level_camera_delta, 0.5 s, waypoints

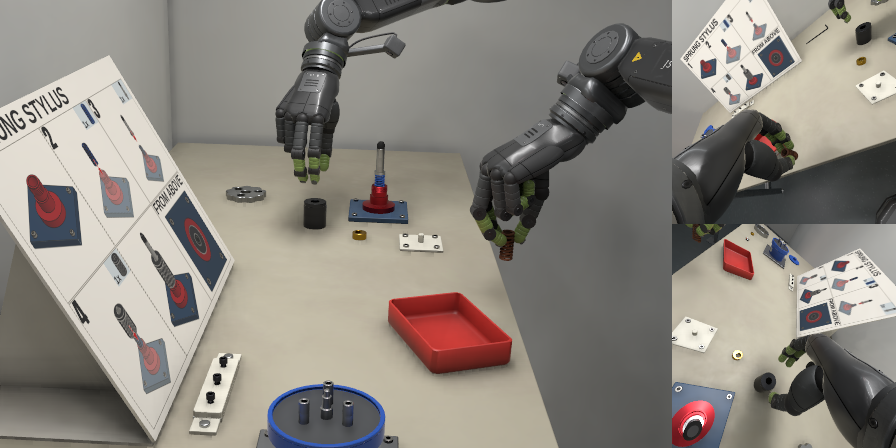R -19 339 1222, 1 100 -1, -31 0 -95, 49, tips 15 15 124, 24 79 125, 6 79 125, -10 40 66, -21 39 60. L 208 336 955, 0 100 0, 99 0 11, 8, tips 15 -34 124, 24 -56 125, 6 -58 125, -10 -43 56, -22 -42 51. Base. Camera 427, 1 33 94, 100 -3 0

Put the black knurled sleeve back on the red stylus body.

R500560497500500500499t500500500i500500500m500500500r500500500l500500500 L500500500500500500492t501492498i500502499m500504498r500500500l500500500 B500500500
